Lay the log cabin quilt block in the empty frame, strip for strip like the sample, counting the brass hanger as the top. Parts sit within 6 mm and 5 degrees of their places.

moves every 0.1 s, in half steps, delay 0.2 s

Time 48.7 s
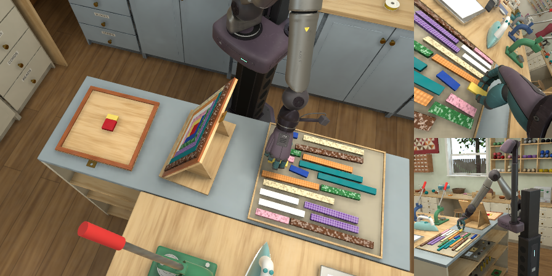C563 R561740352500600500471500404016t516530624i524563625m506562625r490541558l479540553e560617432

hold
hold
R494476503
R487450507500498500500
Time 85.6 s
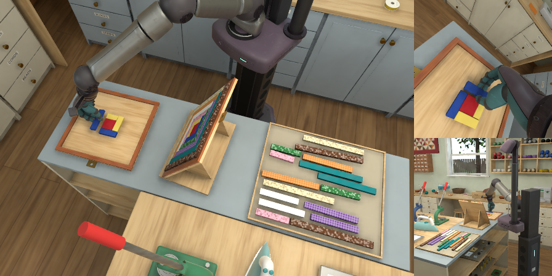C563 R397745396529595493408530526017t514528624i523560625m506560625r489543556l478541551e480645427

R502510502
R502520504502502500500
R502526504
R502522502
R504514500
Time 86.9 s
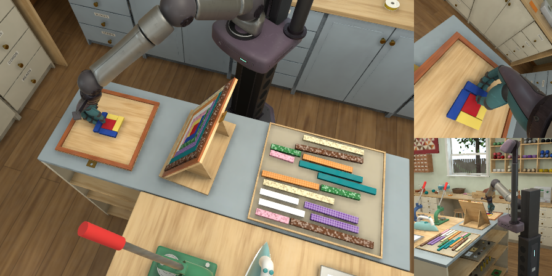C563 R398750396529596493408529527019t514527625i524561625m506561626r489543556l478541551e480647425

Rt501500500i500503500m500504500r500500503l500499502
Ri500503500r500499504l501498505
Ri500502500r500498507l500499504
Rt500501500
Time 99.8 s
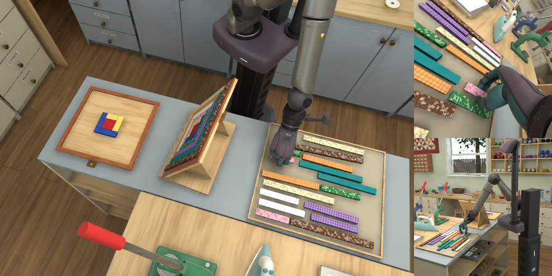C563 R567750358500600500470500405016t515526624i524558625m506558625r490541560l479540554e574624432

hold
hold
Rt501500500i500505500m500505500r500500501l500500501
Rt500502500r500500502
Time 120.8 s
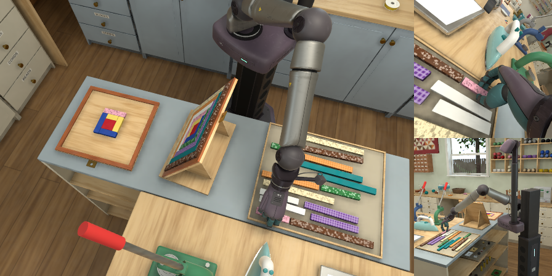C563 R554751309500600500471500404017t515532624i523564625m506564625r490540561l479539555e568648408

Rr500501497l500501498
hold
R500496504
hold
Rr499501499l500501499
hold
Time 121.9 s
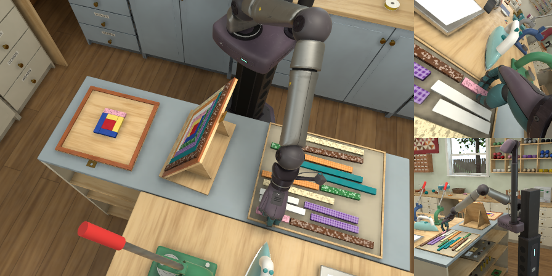C563 R554750309500600500471500404017t515532624i524564625m506564625r490543556l478542551e568647408

R500438502
R498440504
R500456504
hold
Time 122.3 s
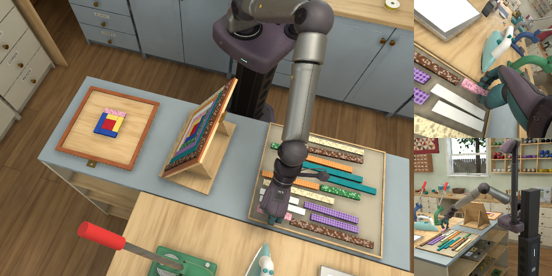C563 R554742309500600500471500404017t514531624i524563625m506564625r490543556l478542551e569644411

hold
R500496502
R500496502
hold
R495486506500498500500
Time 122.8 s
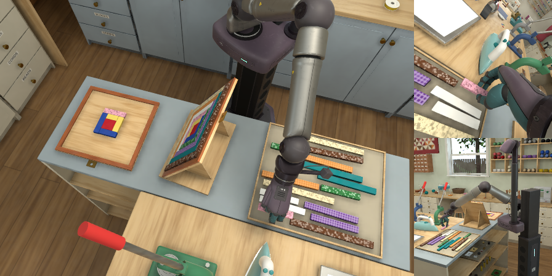C563 R554738309500600500471500404017t514531624i524563625m506564625r490543556l478542551e568641412

R487468511500496500500
R472438519502490500500
R459410528502484498500
R444384534504476498500
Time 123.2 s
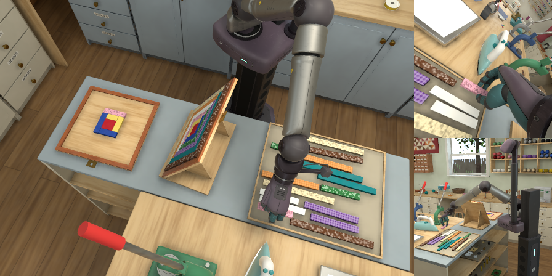C563 R552735310500600500473500404017t514531624i524563625m506564625r490543556l478542551e567640413

R435366541506470499500
R427354547508464499500
R422350548508458499500
R418350552508454499500
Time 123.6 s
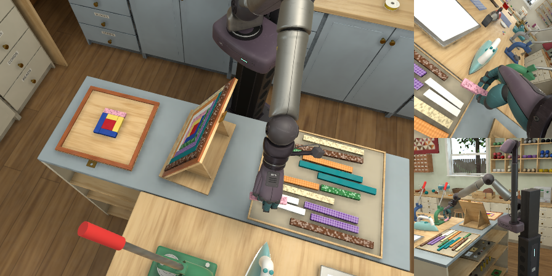C563 R543717315500600503486503401017t514531624i524563625m506564625r490543556l478542551e555627419

R414352553508452499500
R407358559510450499500e422466548
R401366562510448501500
R392380569510446501500
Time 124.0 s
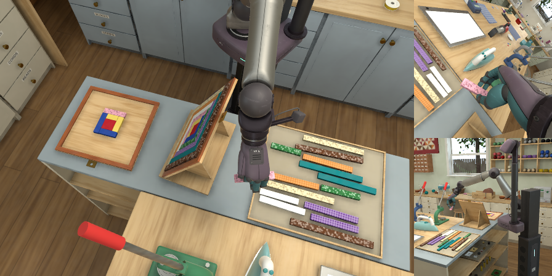C563 R530693323499600507511507401017t514531624i524563625m506564625r490543556l478542551e538615430

R384396574510446501500
R373422583510448503500t502511497i499494498m500495498
R364454588510448503500
R360494592510448503500
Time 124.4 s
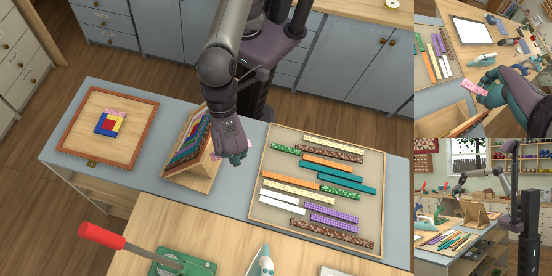C563 R512674334495599512539513409017t514531624i524563625m506564625r490543556l478542551e527612436

R362532590510450503500
R366564588510452505500
R374586583508454505500e443524492
R383600580508458505500
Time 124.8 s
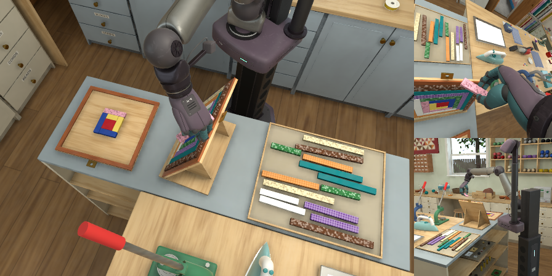C563 R489674348489598514563518425017t515531624i524563625m506563625r490543556l478542551e516613438

R389610579506460505500
R393616575506462505500
R397620576503464506500
R400622574503468506500
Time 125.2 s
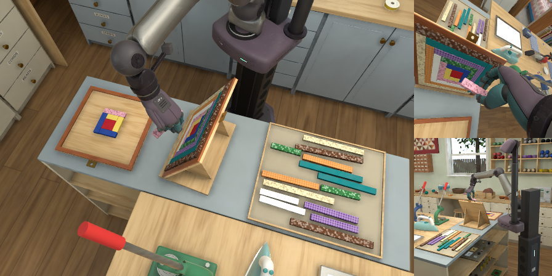C563 R470690361482597514579523443017t515531624i524563625m506563625r490543556l478542551e506617437

R400622572503470506500
R400624572504474504500
R400624572502476504500
R402622572502480504500e433562491
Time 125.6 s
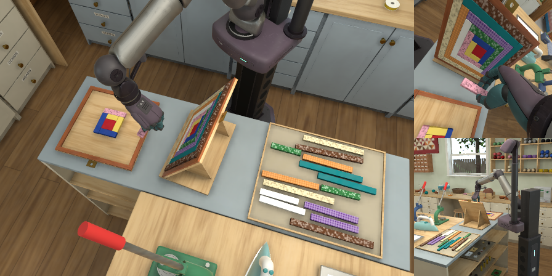C563 R453710372477596513587526459017t515531624i524563625m506563625r490543556l478542551e496623436

R402618572502482504500e434566493
R410606567502486504500
R419592558500488502500
R437574548500492502500
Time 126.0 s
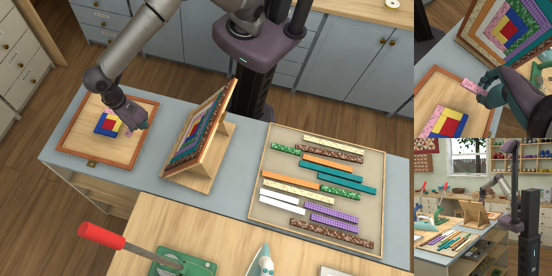C563 R436730384474596511591528470017t515531624i524563625m506563625r490543556l478542551e484633434

R452556537
R469536525500498502500
R484518514
hold
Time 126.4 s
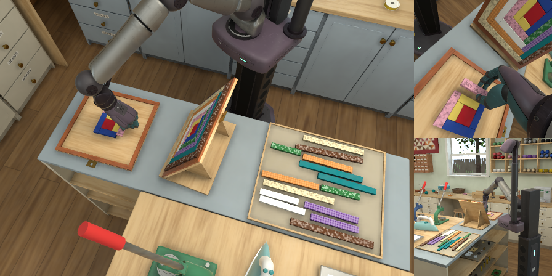C563 R425743391472596510592529473017t515531624i524563625m506563625r490543556l478542551e476642435

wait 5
R502500500
hold
hold
R502512502
R502526502
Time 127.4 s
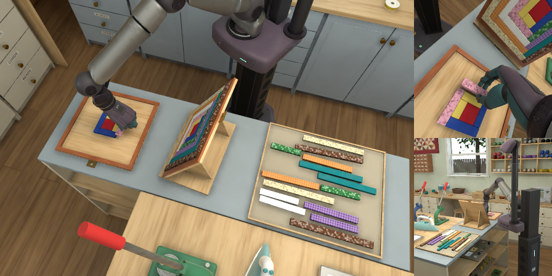C563 R424744392472595510592530474017t515531624i524563625m506563625r490543556l478542551e474644435

R502530502
R500524502500498500500
R498512502
R496506504
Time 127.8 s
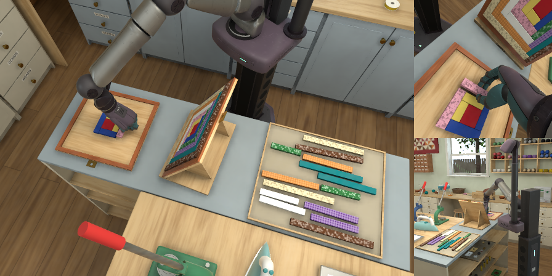C563 R424748392472596510592530474017t515531624i524563625m506563625r490543556l478542551e473645435

R496502504
R496500504t501508498i499495499m500496499
Rt500503500i500498500m500499500
Rt500499500i500501500m500501500
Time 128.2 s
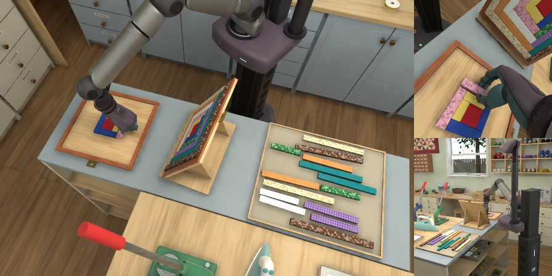C563 R423750392472595510592530475017t515531624i524563625m506563625r490543556l478542551e473647434

Rt500497500i500503500m500503500
hold
Ri500502500m500502500
Rt500498500r500498504l500499501
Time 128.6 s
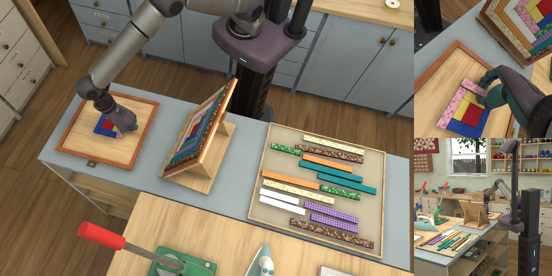C563 R423750392472595510592530475021t515529624i524565625m506566625r490543556l478542551e472647435

Ri500501500r500499503l501498505
Rr500498507l500499504
Rr500500504l500499503
Rr500500504l500500502
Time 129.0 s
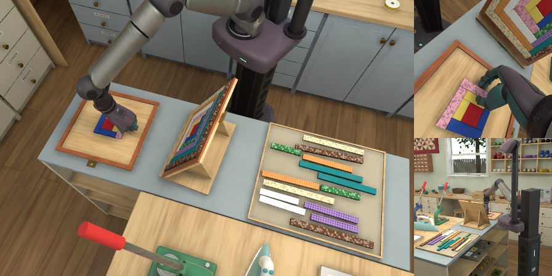C563 R423750392472595510592530475025t514527624i524567625m506567625r490542559l479540554e472647434

Rr500500502
Rr500500502l500500502
Rr500500502
Rr500500502l500500502
R500492502r500499501
R500482502r500499501l501500501
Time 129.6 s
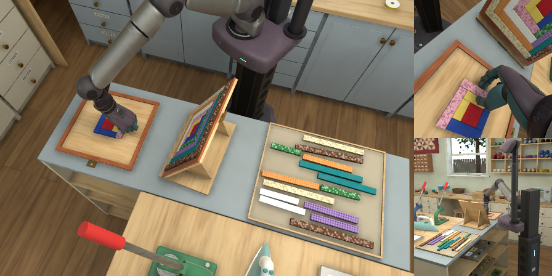C563 R423750392472595510592530475025t514527624i524567625m506567625r490541565l478540558e472647434

R508466501500502500500t501499500i500501500m500502500
R524454499500506498500
R547436495498514498500i500501500m500501500l500499501
R567416491498522498500
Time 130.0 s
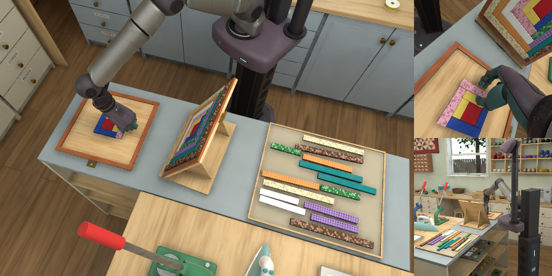C563 R423746392472595510592530474026t515526624i524567625m506568625r490540566l479540559e473646435

R588394487496530498500e574402520
R604378485496538500500e592392528
R614370484496546500500e607390537
R620368485496552500500
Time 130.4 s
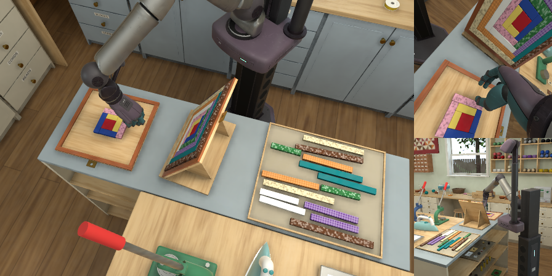C563 R435733390474596512588528462027t515526624i524568625m506568625r490540566l478539560e480634438

R623368483494556499500
R625372481494558501500
R627374481494558501500
R629378482496558502500
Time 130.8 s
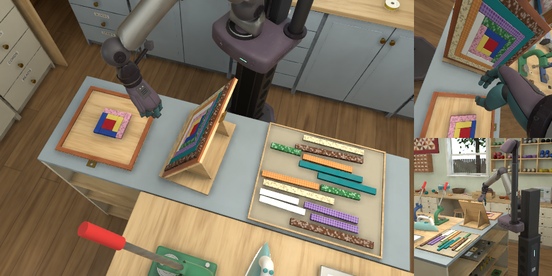C563 R454711387478596516573527438027t515526624i524568625m506568625r490540566l478539560e499616445

R631382480494560501500
R635388478494560501500
R641394479494558501500
R647400477494556501500
